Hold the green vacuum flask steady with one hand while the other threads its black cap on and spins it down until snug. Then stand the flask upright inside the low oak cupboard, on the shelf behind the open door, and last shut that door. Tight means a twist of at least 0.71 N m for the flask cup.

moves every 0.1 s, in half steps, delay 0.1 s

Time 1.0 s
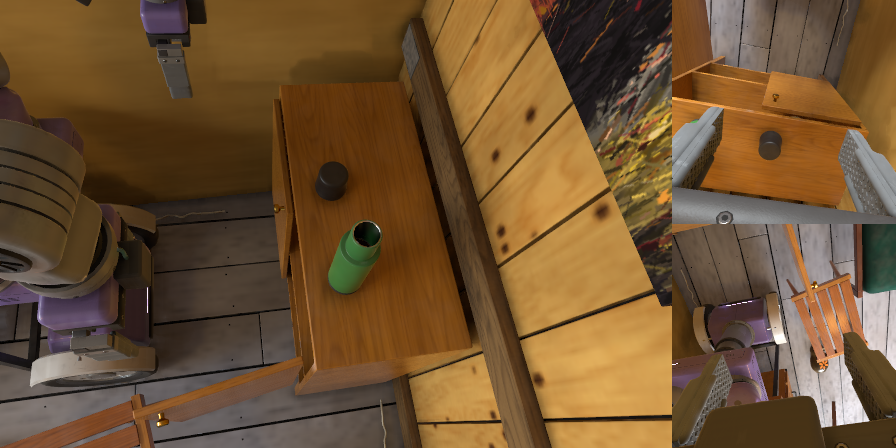C565 R462625279500600500515500401094e398605284 L463637368500600500485500599094e399608394

hold
R500506500 L500506500
R500520500e500518500 L500520500e500518500
R500534500e500536500 L500534500e500538500
R500546500e498542500 L500546500e500542502
R500550500e494538499 L500550500e496538503
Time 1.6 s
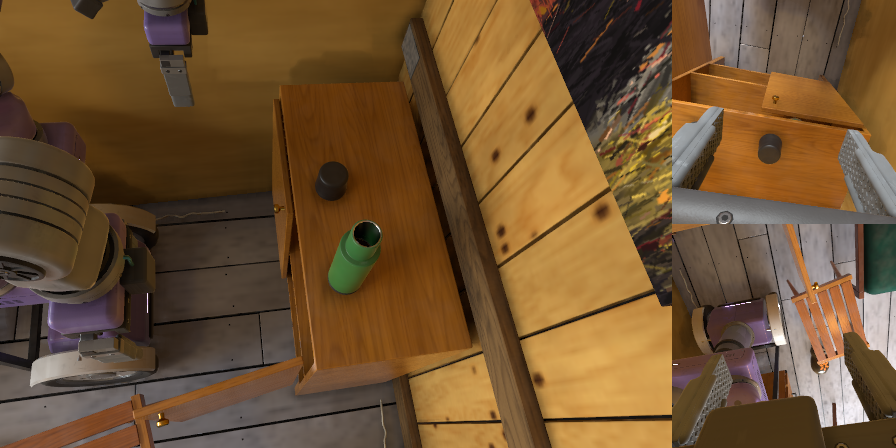C565 R462631279500600500515500401094e398609284 L463642368500600500485500599094e399611395

R500544500e498540498 L500544500e498538500
R500534500e504540499 L500532500e502540498
R500520500e511536502 L500520500e505538495
R500506500
hold
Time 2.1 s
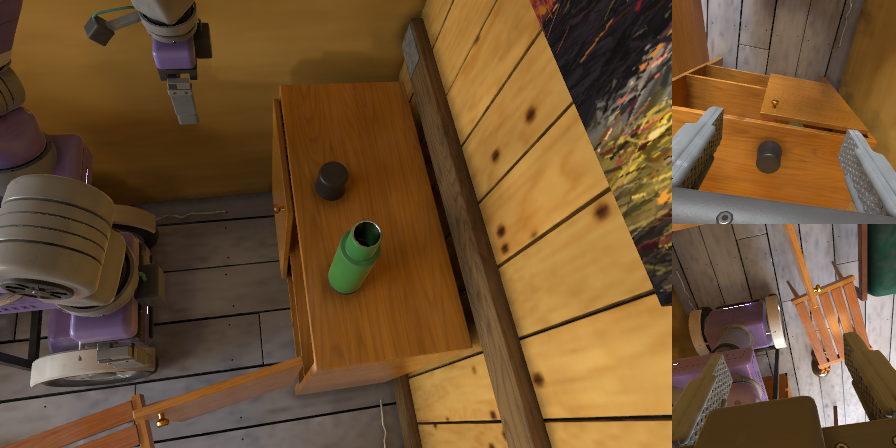C565 R462640279500600500515500401094e398620284 L463652368500600500485500599094e399622394

L500500500
hold
hold
R514516510503500491500 L513514502500502498500
R528534520503498483500 L523528506501502494500
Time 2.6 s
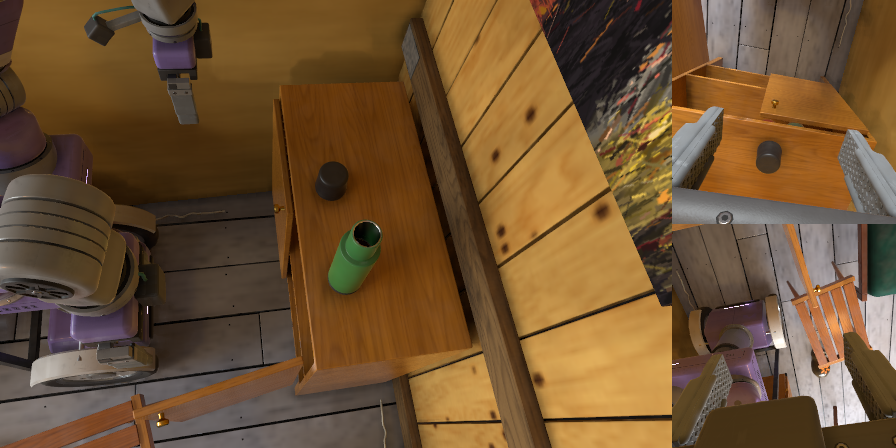C565 R463641279501600500515500401094e398620284 L463652368500600500485500599094e399623394

R539548528506496475500 L536540508501504492500
R548556532507496468500 L544548509500504490500
R553560536508498464500 L550556510500506488500
R555562537508498462500 L555560511500506486500
R555562535508496462500 L557562511500506486500
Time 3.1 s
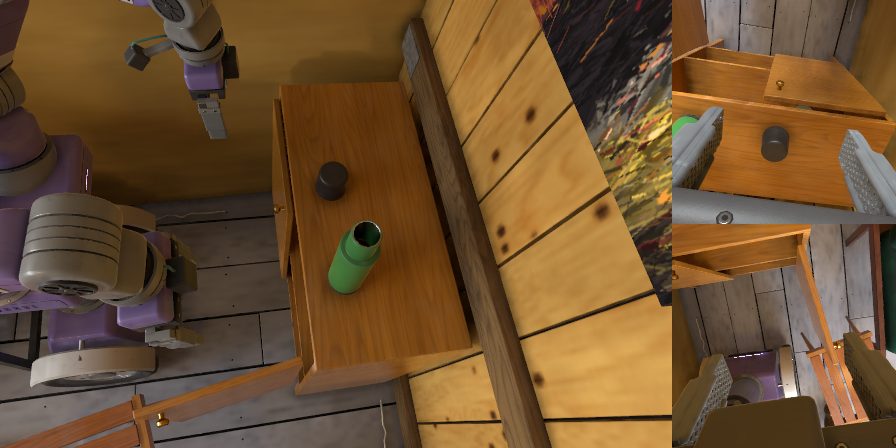C565 R475655288528596506518501402094e387618282 L475665371509600500490501599094e401624397

R554562533508496464500 L557562513500506486500
R556562533508496464500 L559560510500506486500
R557560537508496462500 L558558508500506486500
R555560537510498462500 L561560510502506486500
R553558536510498464500 L559562510502506486500
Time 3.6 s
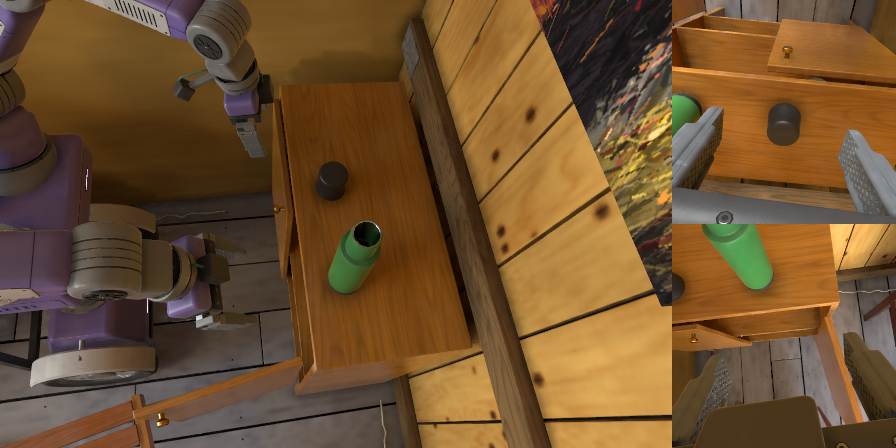C565 R490673298558580515522502402094e382617281 L491682374522598499496502600094e406628398

R554558533508496464500 L559562510500506486500
R554558533506498462500 L561560510500506488500
R552558534508498462500 L559560510500506488500
R551556536508496462500 L557560511500506486500
R550554534508498464500 L553560513500506486500
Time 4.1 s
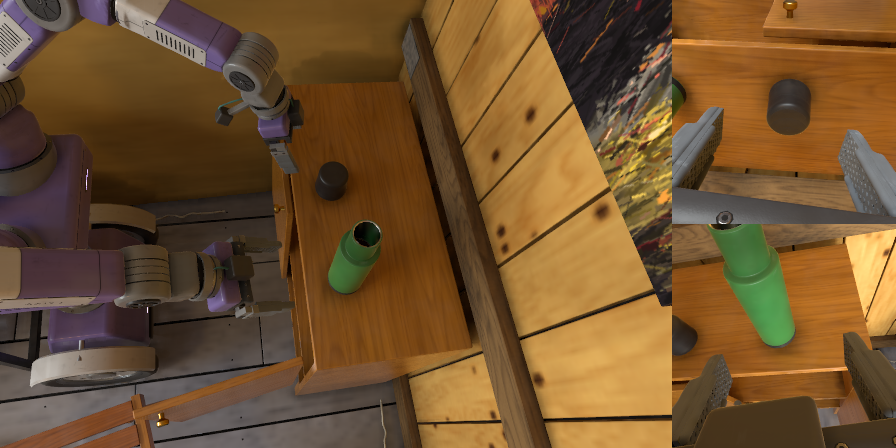C565 R505689308581554522525502403094e392619281 L507699377534594498502501600094e415635398

R551554536508498464500 L553556511500506486500
R551556536508498464500 L551554512500506486500
R547554535506500466500 L546548508500504488500
R535542526505500473500 L536536506501502492500
R523530518505500479500 L525526504501502494500
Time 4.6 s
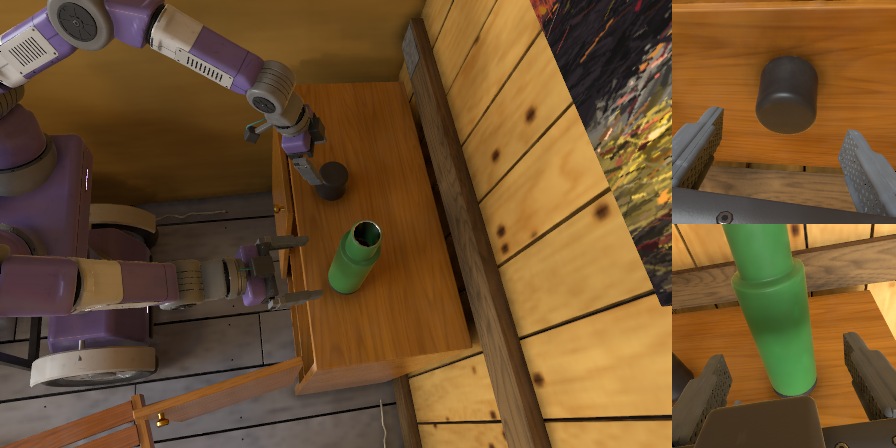C565 R518703317593525526526500404094e417630284 L521714380544590496507501600094e423644399

R512516508 L513512502
hold
R500500500
hold
hold
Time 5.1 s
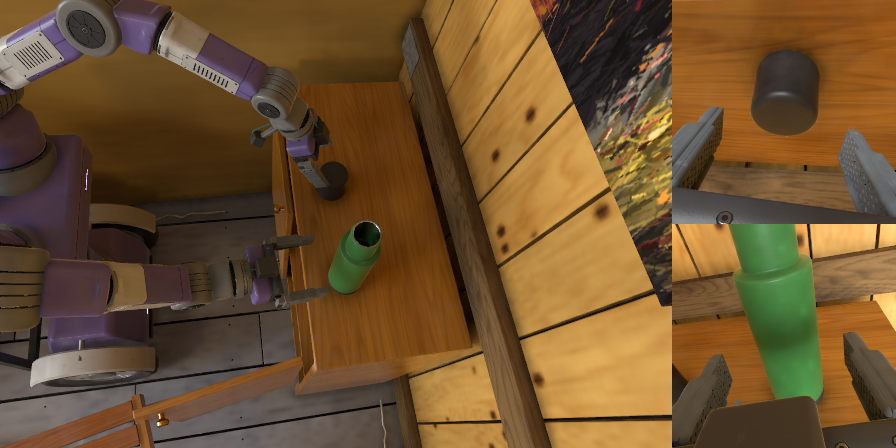C565 R520706319595518526526500404094e424636285 L523716380546589496508500600094e425647399

hold
R521504506 L508516499
R545508513 L518534499
R560512516 L524546500
R564512517500498500500 L526550500
R564510516 L526550498
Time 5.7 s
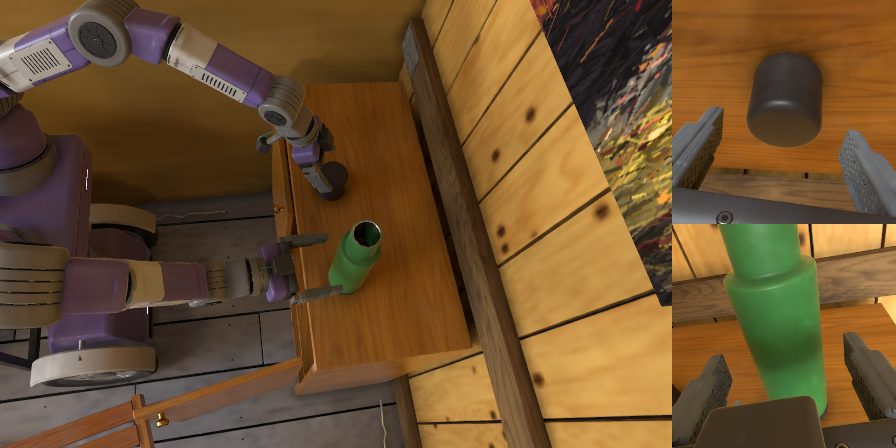C565 R529708321595518526526500404094e429640287 L527723380546589496508500600094e428653398

R563512514 L524550498
R555512513 L522544498
R542510511 L518534497
R523504504 L510518498
hold
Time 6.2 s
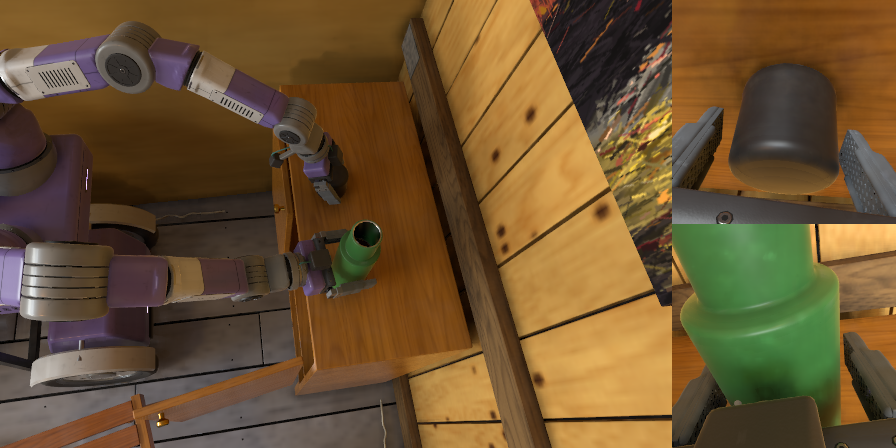C565 R545711326595518527527500404094e438649291 L533735380546589496508500600094e434665395

R500500500
R500500500500500500460 L500500500500500500460
R500500500500500500460 L500500500500500500460
R500500498500500500460 L500500500500500500460
hold
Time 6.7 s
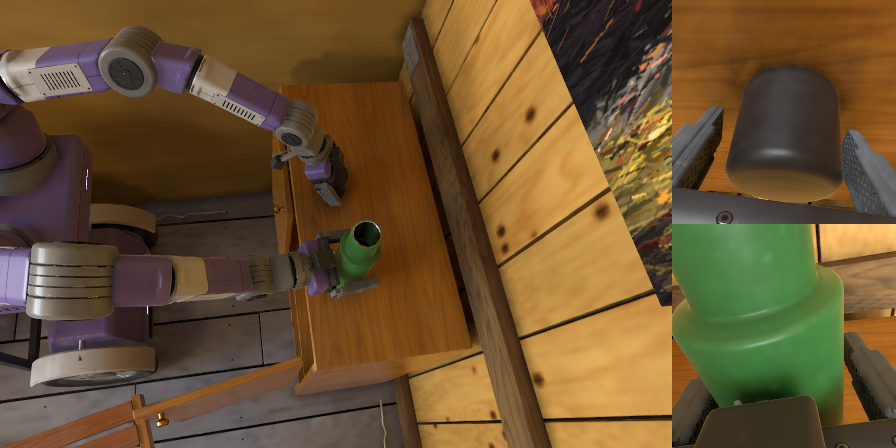C565 R546711326595518527527500404094e438650292 L533736380546589496508500600094e435666395

R500500498500500500460 L500500500500500500460
R502502498500502500490 L500502500500500500460
R502502498500502500490 L500502500500500500490
R500502498500500500490 L500502500500500500490
L500502500500500500490
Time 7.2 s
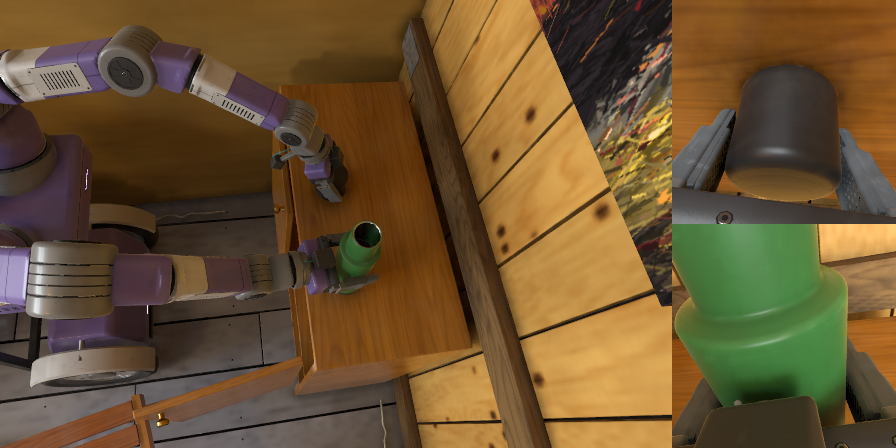C565 R546711326595518526527500404078e438650292 L533736380546589496508500600076e435666395

hold
hold
hold
hold
R493484497 L498480498
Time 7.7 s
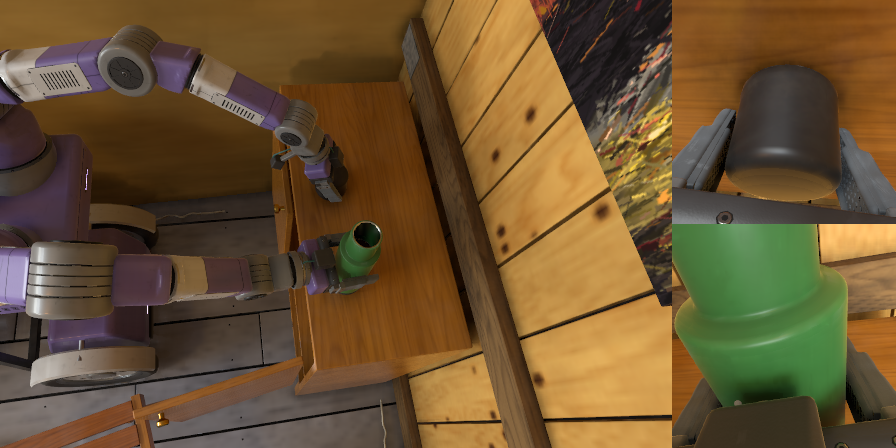C565 R545711326595517527527500404078e438650292 L533736380546589496508500600076e435666395

R481468495500498500500 L496454499
R453460496500494498500 L491424495500502500500
R426466496500490498500 L487408494500504500500
R412482493500488498500 L483400493500504500500
R410492493500488498500 L480398489500506500500
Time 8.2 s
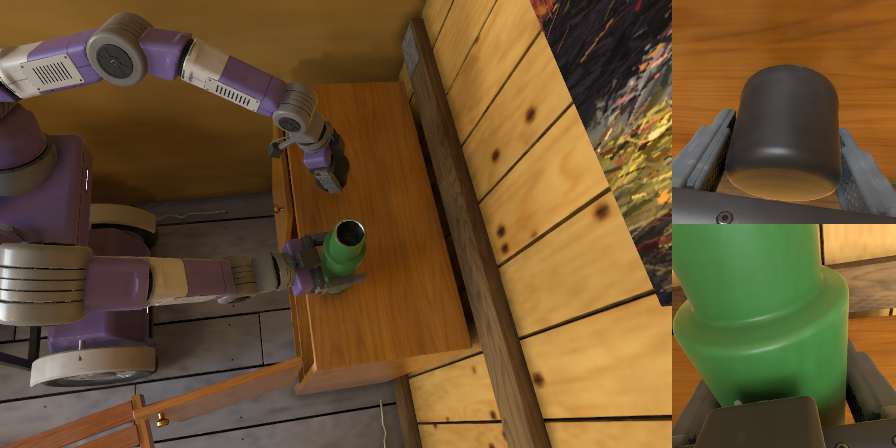C565 R535706324594518530531500405078e431642288 L531721379546589496509500600076e432659395

R408496495502488498500 L480398487500506500500
R407494500502486498500 L478400490500506500500
R408498510500486498500 L474406490500506500500
R413502523500486500500 L467408487500506500500
R425508545500486500500 L455414485500506500500
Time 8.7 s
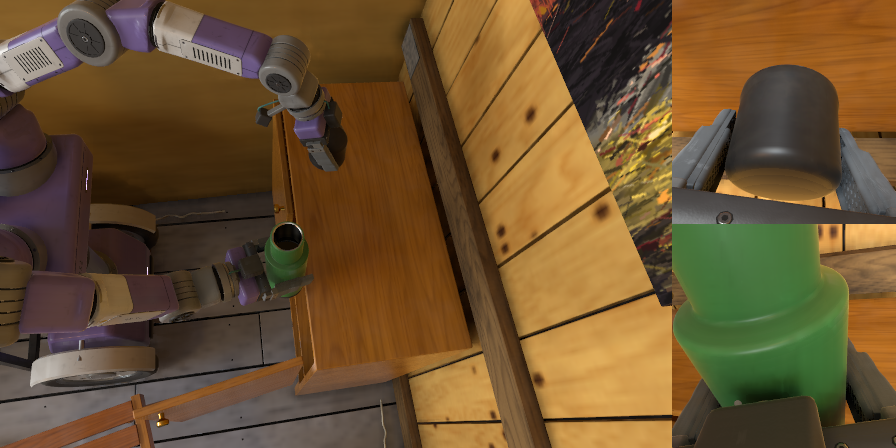C565 R510706323590518541542500409078e420634280 L525694376546589493515500599076e425648395

R436510564500486498500 L444420481500508500500
R451512581500488498500 L433434475500508500500
R464512587500490500500 L422452469500506502500
R472512588502490500500 L413470464500506502500
R476512585500492500500 L408484461500506500500
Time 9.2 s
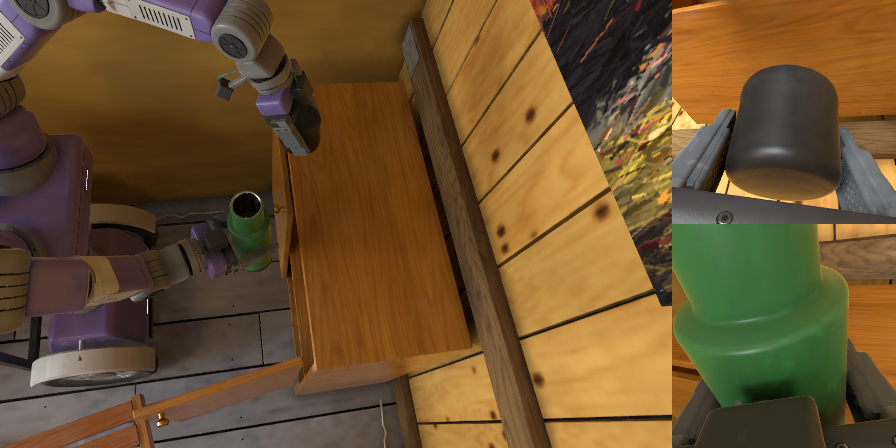C565 R494710340584518551552500414078e421633284 L509674369545589490521500598076e412632397

R477512581500492500500 L410498461500506500500
R476510575500492500500 L417506465498506502500
R480510560500494500500 L435508475498504502500
R485506543500496500500 L454506481
R492504522 L476502490500502500500
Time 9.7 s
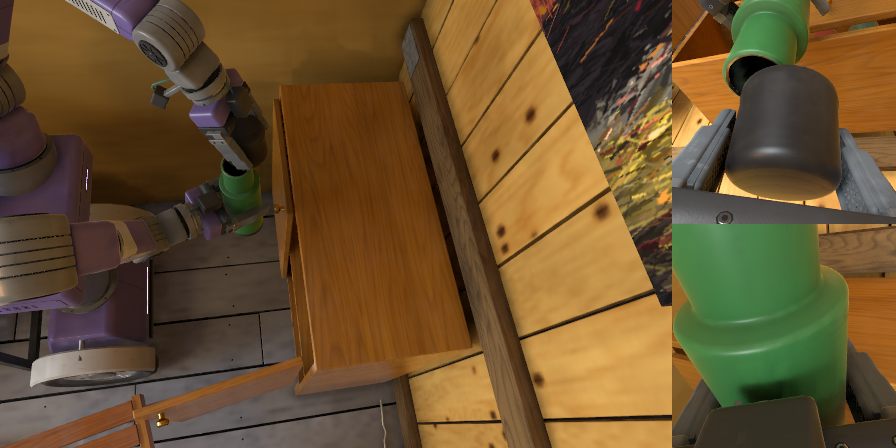C565 R488714361581517556557500418078e430638295 L486673360545589488526500597076e394620401

hold
hold
hold
L498500500
L496502499
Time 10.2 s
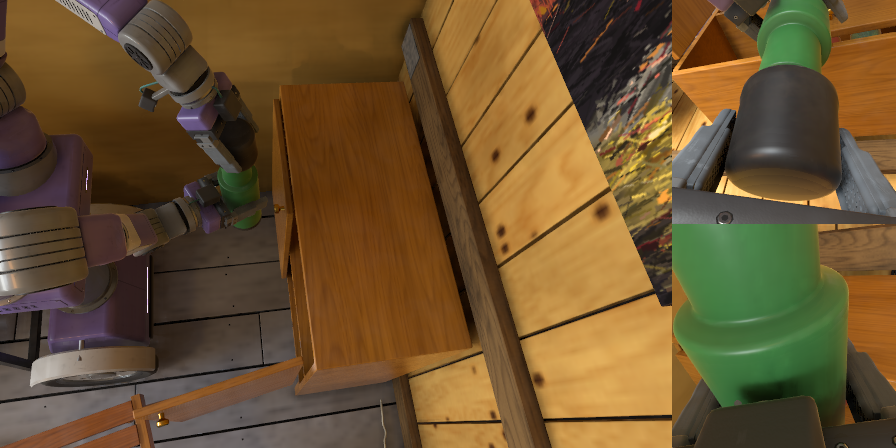C565 R487715364580517557558500419078e431639297 L484674359544589487527500596076e392619402

L496504499
L496508499
L498510498
L500510500
L500510500
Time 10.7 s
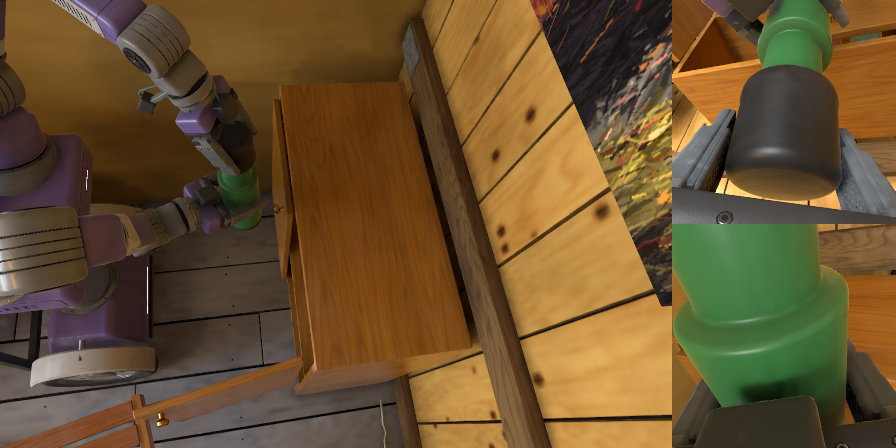C565 R487715364580517557558500419078e431639297 L483676358545589487527500596076e391619402

L498510502
L498510500
L500504500
hold
hold
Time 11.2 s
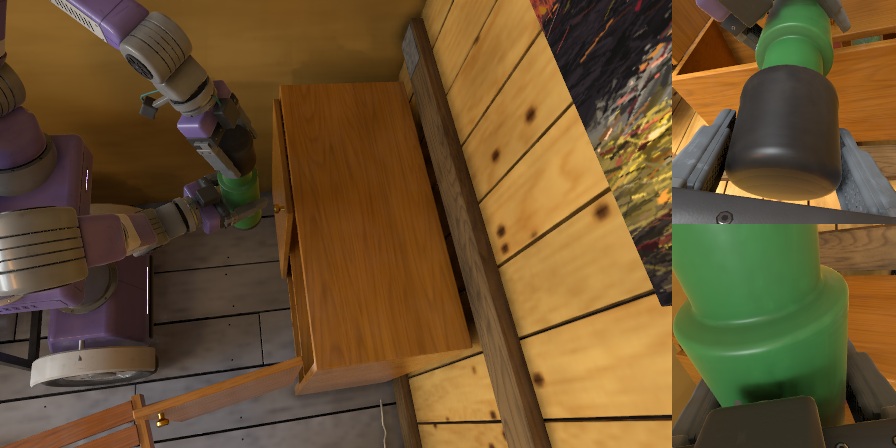C565 R487715364580517557558500419078e431639297 L483678358545589487527500596076e392619402

hold
L498510500
L498522500
L498530502
L500532500
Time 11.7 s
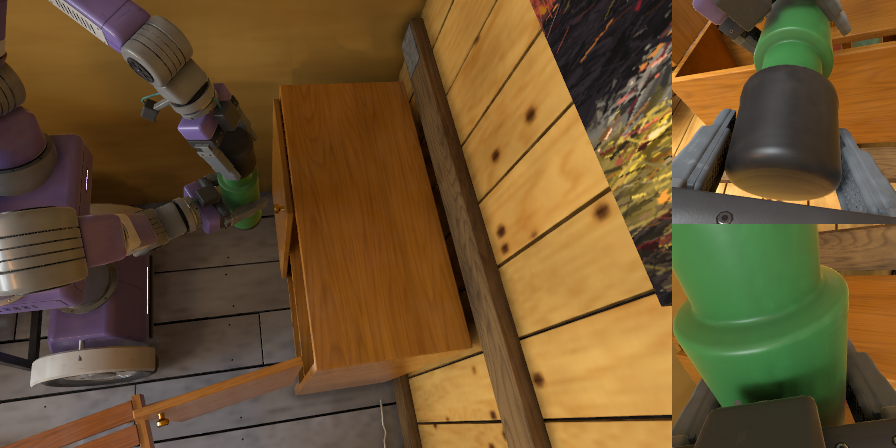C565 R487715364580517557558500419078e431639297 L483681358544589487527500596076e392620402

L500530500
L500526500
L500522500
L500516498500500500516
hold
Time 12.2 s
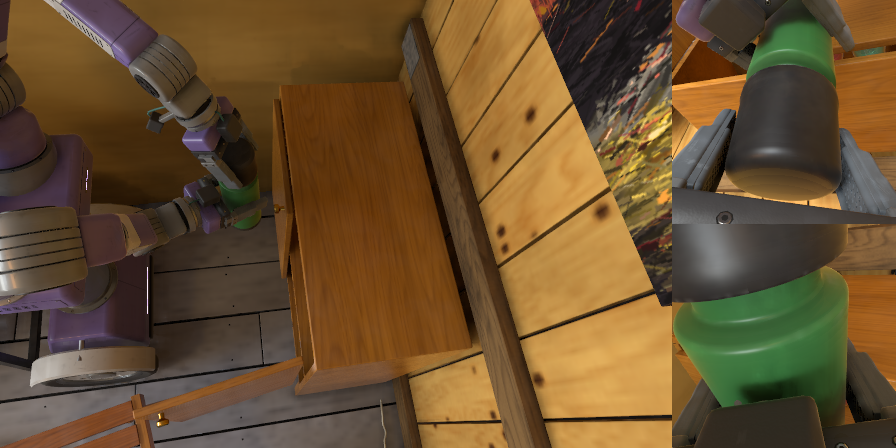C565 R487715364580518557558500419078e430638297 L483688358545589487527500596076e393620402

hold
hold
hold
hold
L500500500500500502500
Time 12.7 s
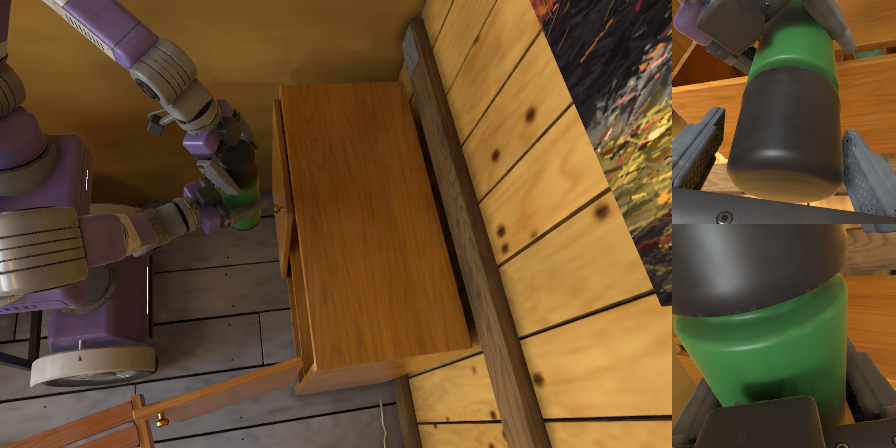C565 R487715364580517557558500419078e431639297 L483689358544589487527500596092e394620402

L496500501504500513500
L492502501508500525500
L492504501509500529500
L492504501509500529500e542524487
L490502504507500529500
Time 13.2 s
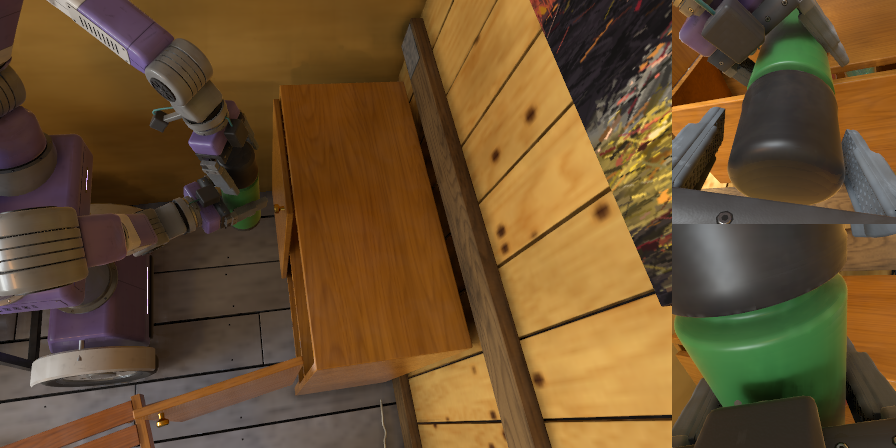C565 R487715364580517557558500419078e431639297 L482690358530595492527500596092e399623399

L490502504507500529500
L490502502509500529500
L490500502509494527500
L494500503503460518500
L498500500501424506500
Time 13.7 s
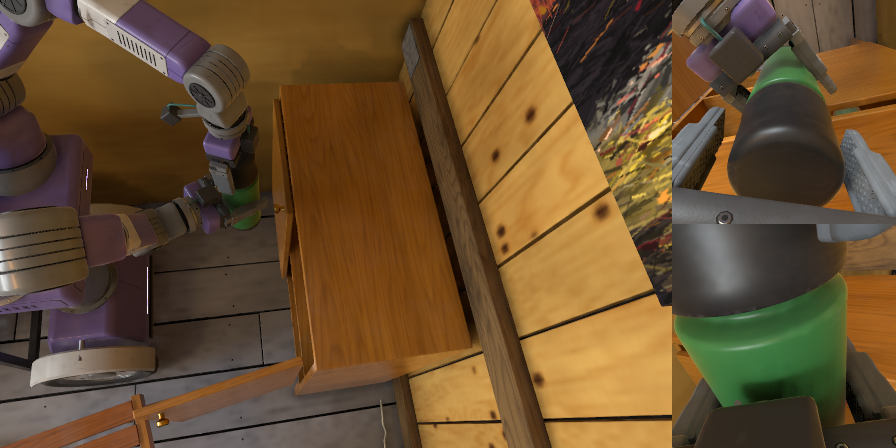C565 R487715364580517557558500419078e431639297 L480690359503600499525500597092e411631393

L498500500500408500500
L500500498500406500500
L500500500500406500500
L500500500500406500500
L498498500500408500500
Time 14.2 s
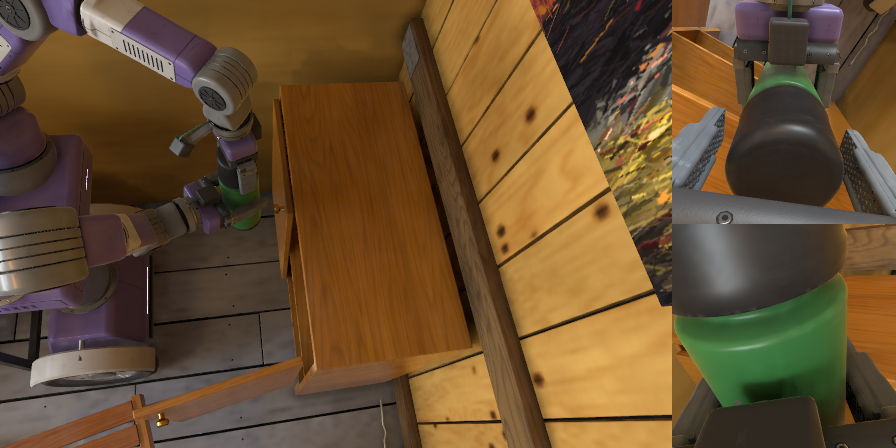C565 R487715364580517557558500419078e431639297 L480691359500600500445500584092e411631389

L498498500500408500500
L498500500500406500500
L500500498500406500500
L500500498500406500500
L498500500500406500500
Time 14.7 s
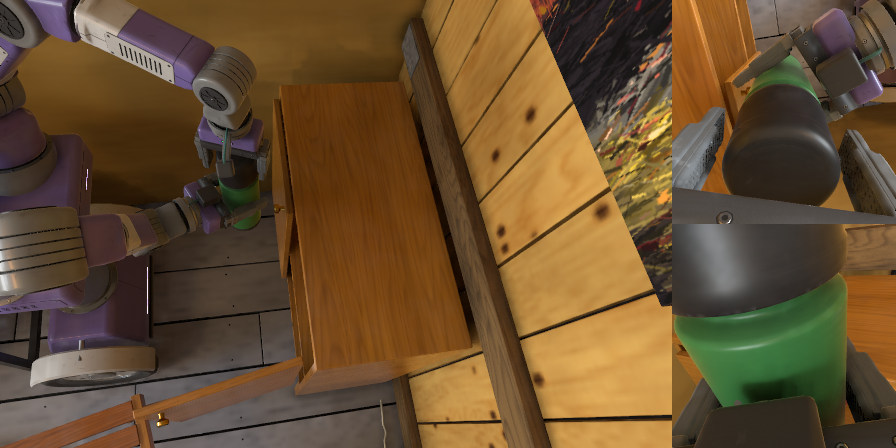C565 R487715364580517557558500419078e431639297 L479690359500600500400500509092e409630384

L498500502500406498500
L498500500500406498500
L498498500500406500500
L500500500500414500500
L500500500500448500500
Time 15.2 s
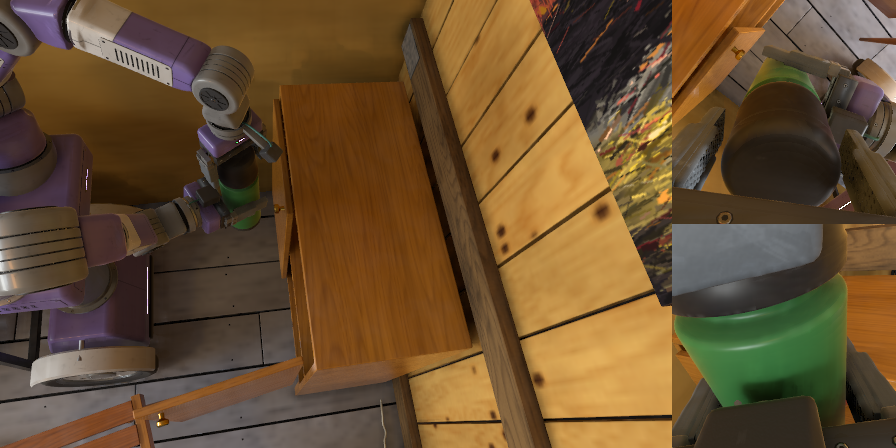C565 R487715364580517557558500419078e431639297 L479690359500600500432500427092e407629380

L498500500500482500500
hold
L500500500500502500460
L500500500500502500460
L498500500500500500460
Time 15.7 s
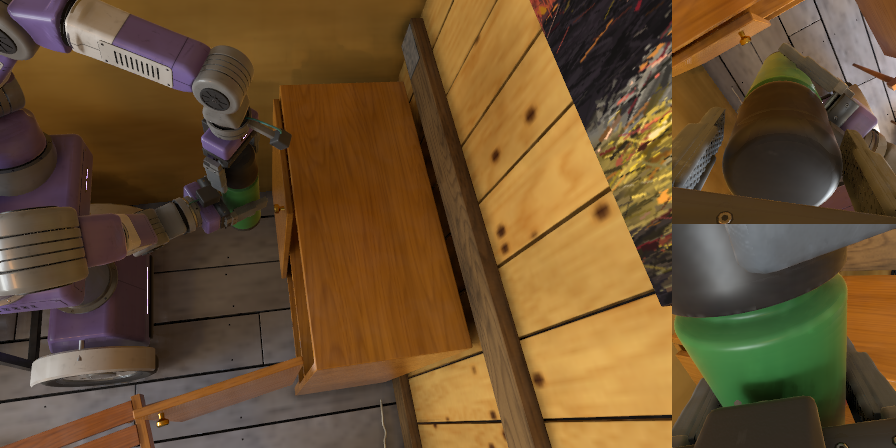C565 R487715364580517557558500419078e431639297 L479690359500600500451500413092e406629378

hold
L500498498500500500460
L500498498500500500460
L500500498500500500490
L498500500500500500490
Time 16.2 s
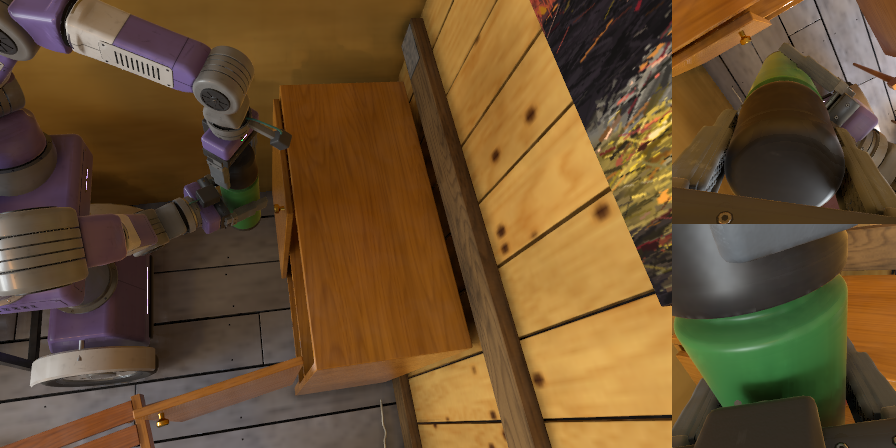C565 R487715364580517557558500419078e431639297 L479690359500600500451500413074e407629378

L500500500500500500490
hold
hold
hold
hold
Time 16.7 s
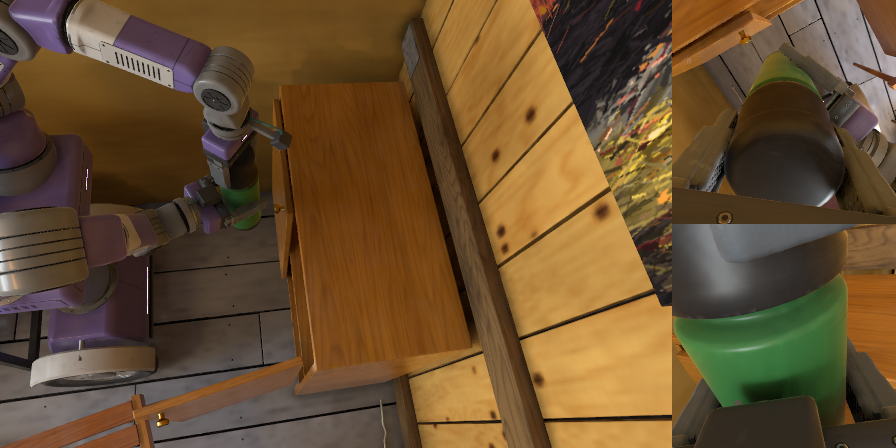C565 R487715364580517557558500419078e431639297 L480691359500600500451500413074e407629378

L498498498500546500500
R498496500 L498500498500592500500
L498500500500606500500
L500500500498606500500
L500500498498606500500
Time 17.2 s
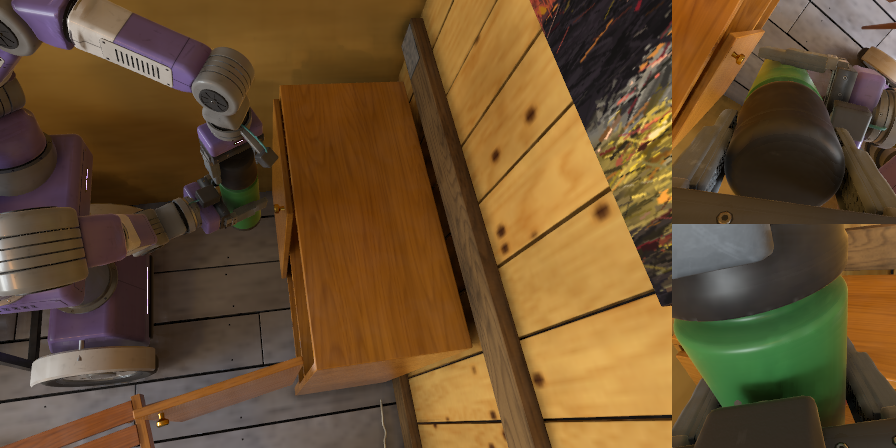C565 R487715364580517557558500418078e431639297 L479691359500600501413501451073e407629381

L500500498498606500500
L498500498498606500500
L498500498498608500500
L497500496498608500500
L499500496496606503500
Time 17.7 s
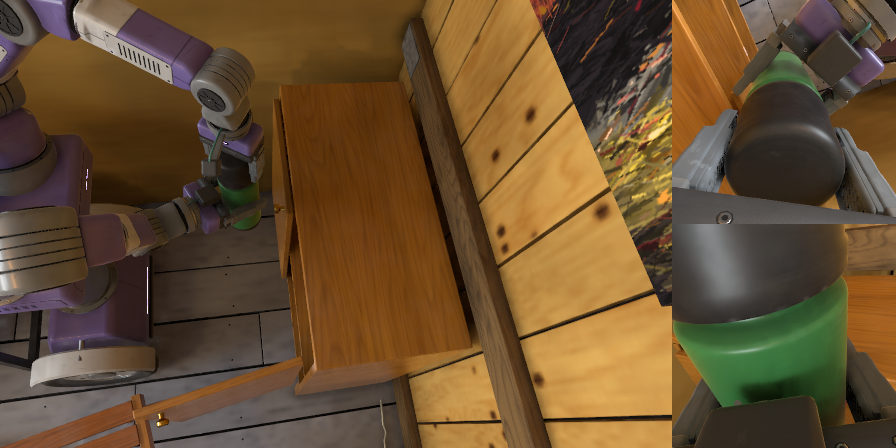C565 R487715364580517557558499418078e431638297 L479691360501600501413500549073e409630386

L500500498496606503500
L498500498496606503500
L498500498498606502500
L497500496498608502500
L498500498498608502500
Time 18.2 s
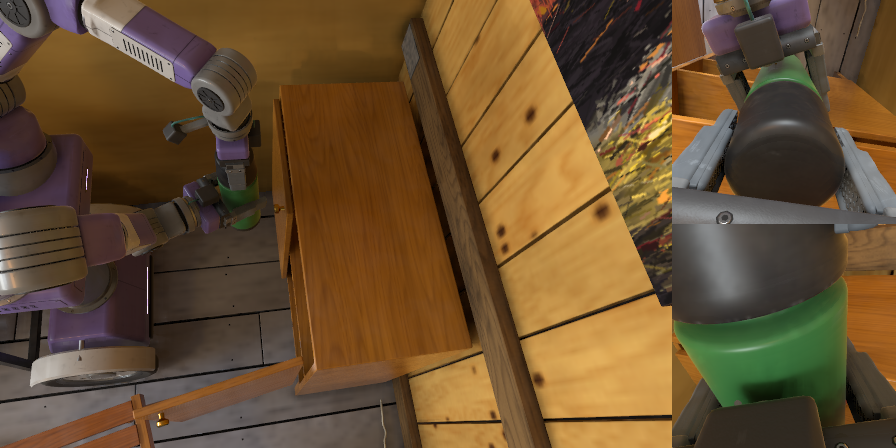C565 R486715364580518557558499418078e430638297 L480691360501600501497499600073e411631391

L498500498496606503500
L498500498498606502500
L498500498498606502500
L496500499498606502500
L496500499498608502500
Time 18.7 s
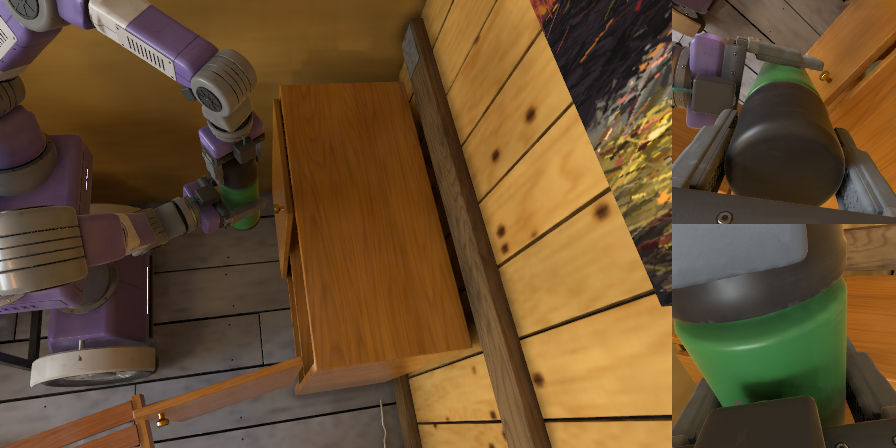C565 R486715364580518557558499419078e430638297 L480691359501600501584499555073e413633395

L496500499498608502500
L496500501500606502500
L498500500500606502500
L498500500500606502500
L498500500500606502500e513516516
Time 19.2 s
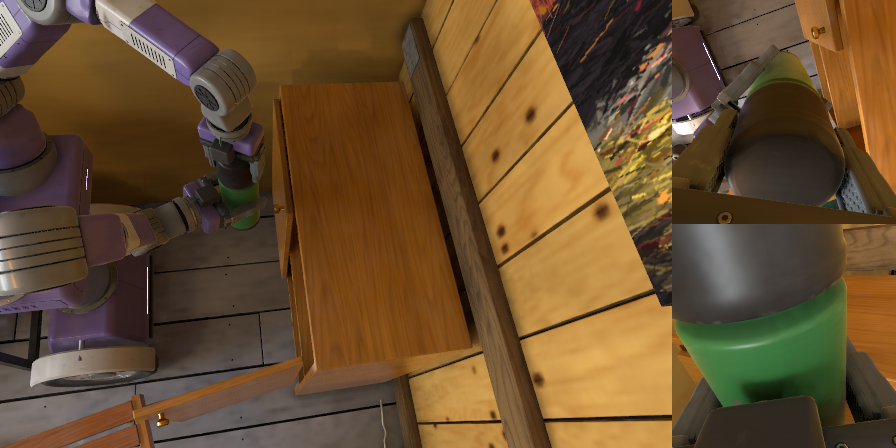C565 R486715364580517557558500418078e431638297 L480691359501600500590499457073e415635399

L498500498500606502500
L498500500500596502500
L498500500500582500500
L498500500500568500500
L498500500500556500500
